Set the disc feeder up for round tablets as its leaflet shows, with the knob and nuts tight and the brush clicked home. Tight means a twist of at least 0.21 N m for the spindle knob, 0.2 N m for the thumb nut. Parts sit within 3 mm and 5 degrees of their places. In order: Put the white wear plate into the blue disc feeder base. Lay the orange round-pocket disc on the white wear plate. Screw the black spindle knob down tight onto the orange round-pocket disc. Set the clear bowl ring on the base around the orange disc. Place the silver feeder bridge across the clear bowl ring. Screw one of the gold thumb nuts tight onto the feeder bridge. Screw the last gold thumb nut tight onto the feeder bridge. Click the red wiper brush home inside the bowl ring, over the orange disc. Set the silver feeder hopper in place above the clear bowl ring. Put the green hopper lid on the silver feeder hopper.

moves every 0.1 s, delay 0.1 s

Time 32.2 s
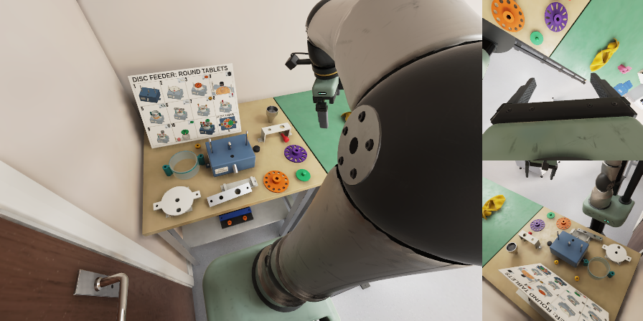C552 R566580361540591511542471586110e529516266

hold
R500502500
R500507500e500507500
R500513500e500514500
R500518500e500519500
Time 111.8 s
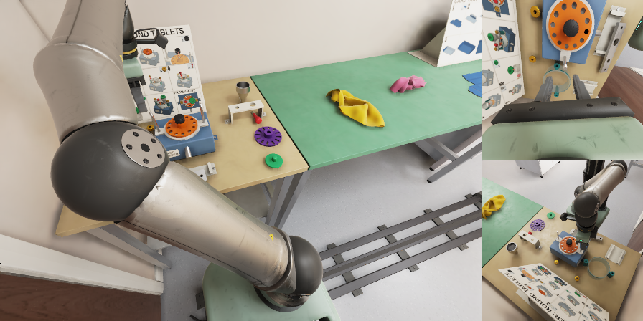C552 R432575358489599495567504426040e472537279

R481504495505453506500
R482503494505452507500
R481505495506452507500
R482505495507453507500
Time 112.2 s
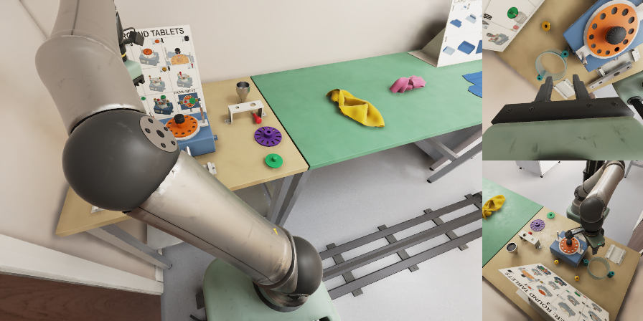C552 R424577356483598493598516490040e475535281

R482506495507454507500
R482507496507454507500
R482508496509453508500
R482508494509453508500
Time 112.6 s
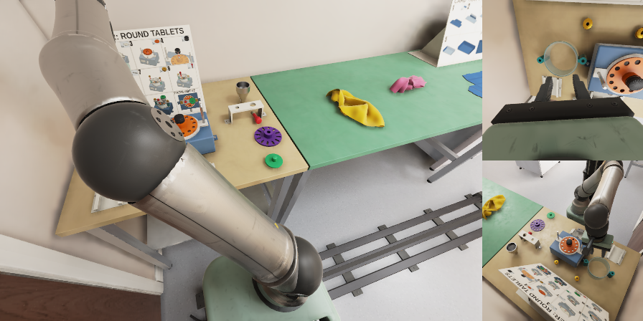C552 R416580354478597491578523558040e476534283

R482509495510454508500
R481511495510454509500e497502501
R481512494511454509500e495504500
R480514495512455509500e490507498
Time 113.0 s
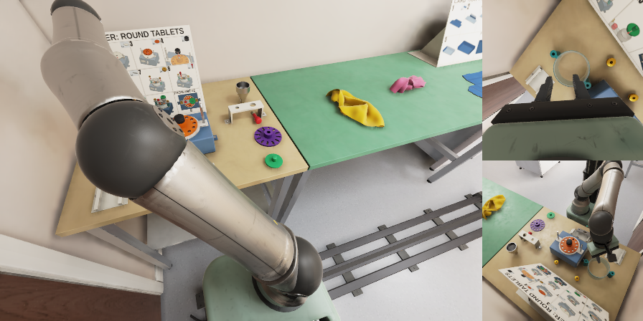C552 R406586351472595488509515599040e475535284

R480517495511459509500e488509497
R480520494510465507500
R484519495507476505500e490507498
R487516496504487503500e489509496
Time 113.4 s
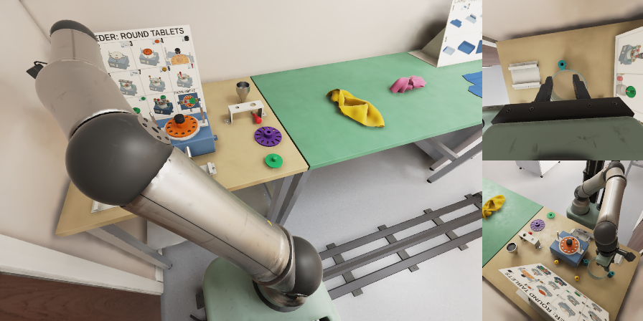C552 R399593349469594487466502594040e470539283

R492512498e492507497
R496508499e496504498
R498504499
R498503499
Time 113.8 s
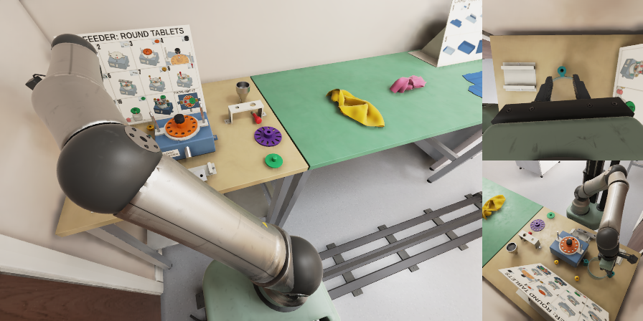C552 R397597348469594487462500593040e467541282

R499502500
hold
hold
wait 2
R498506499
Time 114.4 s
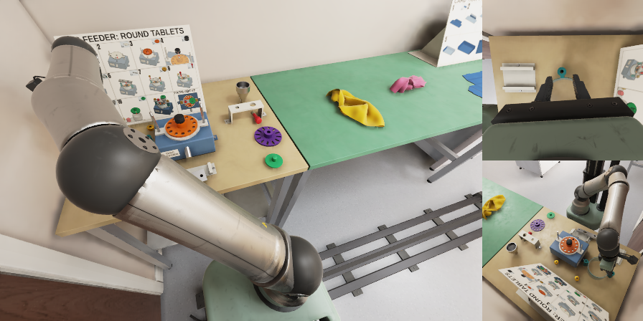C552 R396597348469594487462500593040e467541282

R496512497500499500500
R493518496
R493520496
R493520497
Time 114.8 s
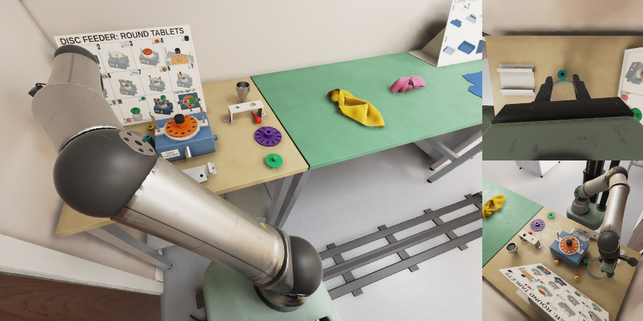C552 R394603347469594487461500592040e465543281

R494518497
R495513498
R497508498
R499505499
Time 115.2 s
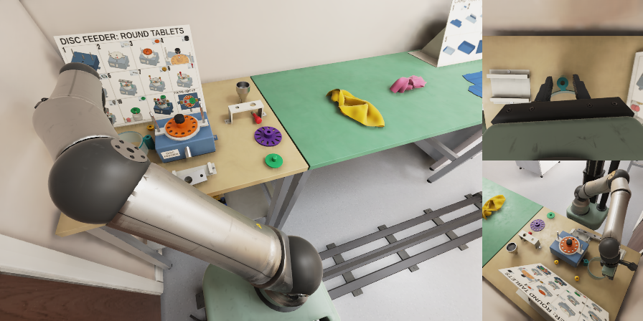C552 R392610346469594487461500592040e463545281

R499503500
hold
hold
R500500500500500501460
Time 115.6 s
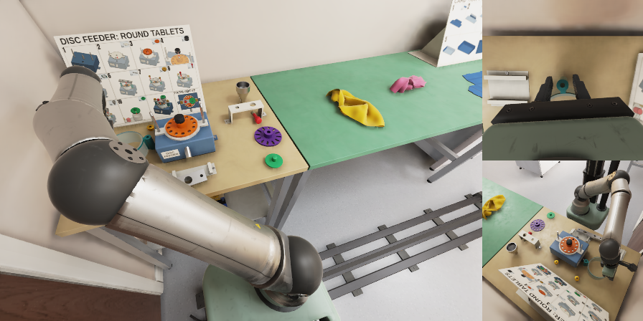C552 R391611346469594487461500592040e462546281

hold
hold
hold
hold
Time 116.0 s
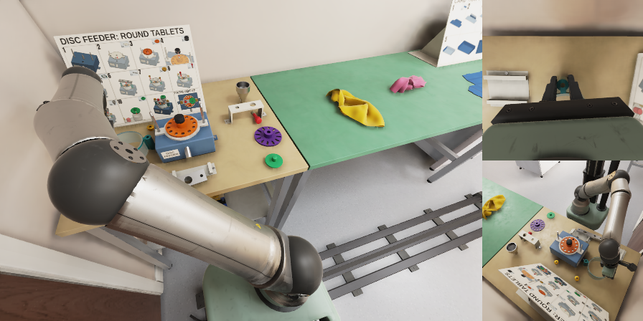C552 R391611346468594487461500592021e463545280

hold
R500492500
R500483500
R501468500
R501457501
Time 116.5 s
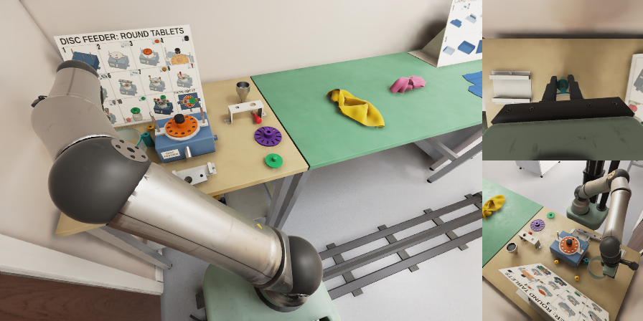C552 R391604345468594487461500592021e464544281

R502451505
R503453510
R510454516500501500500
R518455520500502500500
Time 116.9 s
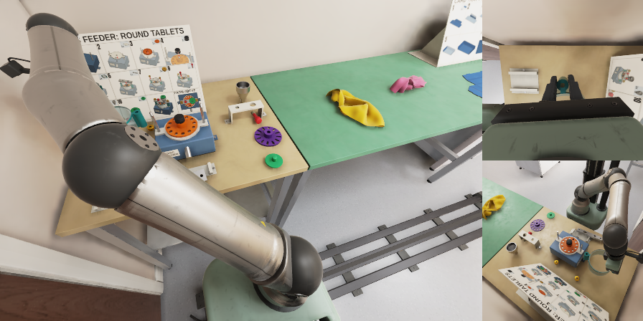C552 R394583350468594487462500593021e467543286

R528459521500503500500
R536466519500503500500e520486511
R544474515500503500500
R549481511500503500500
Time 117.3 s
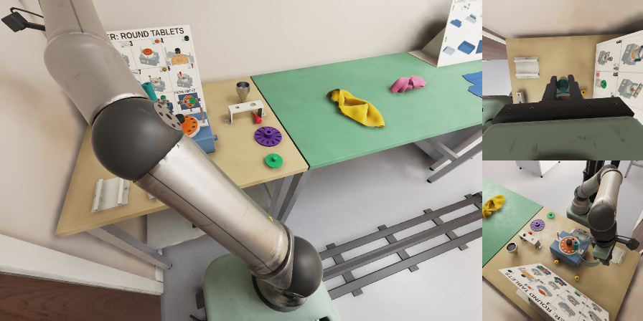C552 R409567358467594489466499594021e475537291

R551488506500503500500
R552494502
R546501498500501499500
R536506496
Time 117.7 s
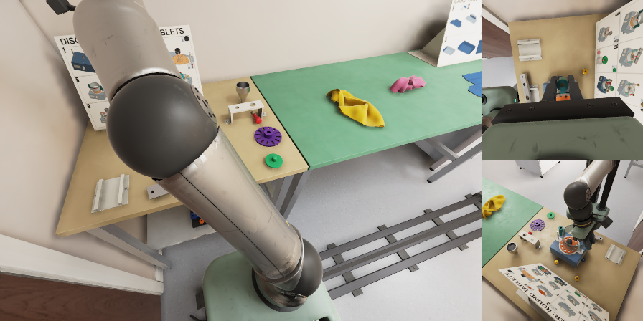C552 R431565359466593490470499595021e487528284

R521510497
R510513499
R503512500
R501508500
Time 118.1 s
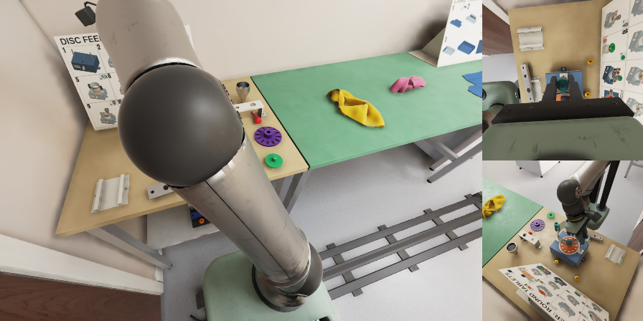C552 R437570358467594490470500595021e491525281

R500505500
hold
R500501500
hold
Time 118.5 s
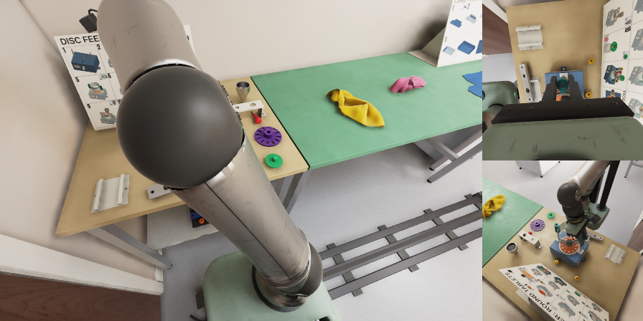C552 R437571358467594490470500595021e490525281

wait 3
R499502500
R498504500
R498505500500501500500e502499500
R500504500
